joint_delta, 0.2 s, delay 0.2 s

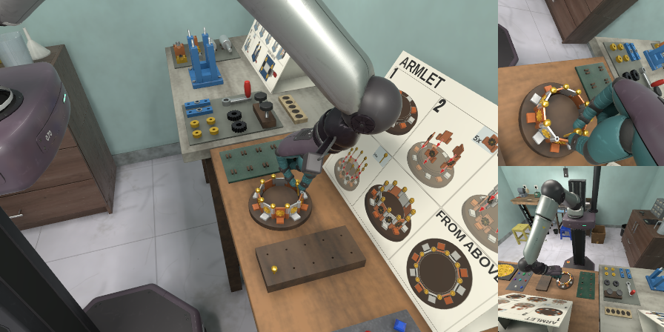R joints 6 68 -16 72 -138 -76 12, 534 -50 85, 9 6 -99, -59 81 0, 0, tips 15 37 124, 16 57 125, 6 45 63, -10 43 56, -22 42 51. Torso joints 808. Base. Camera 357 -486 525, 15 75 -64, 97 -24 -7

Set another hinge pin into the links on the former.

R503512500492501502497501t502514495i503486495m500500500r500500500l500500500
